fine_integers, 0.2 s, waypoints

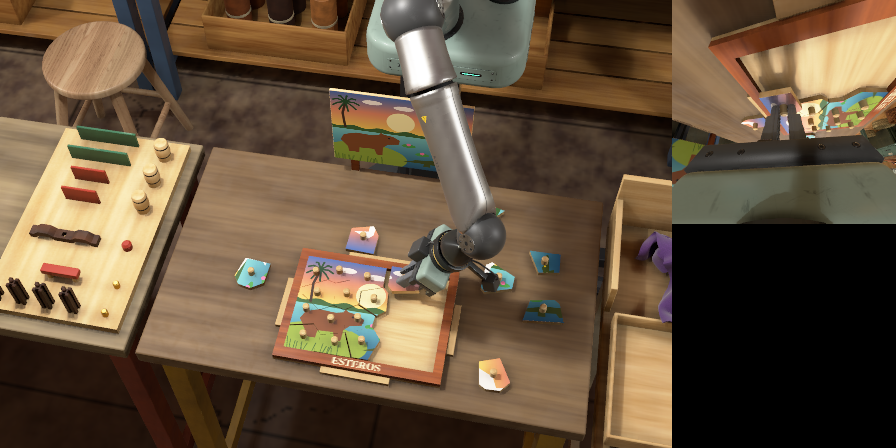R 613 72 46, -8 -54 -83, 99 -15 0, 11. Base. Camera 1502 222 1480, -55 -17 -81, -22 97 -5
61329,7247,4615,20419,17564,-6092,1090,0,0,0

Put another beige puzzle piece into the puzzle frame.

61329,7247,4415,20412,17580,-6044,873,-13,16,-1
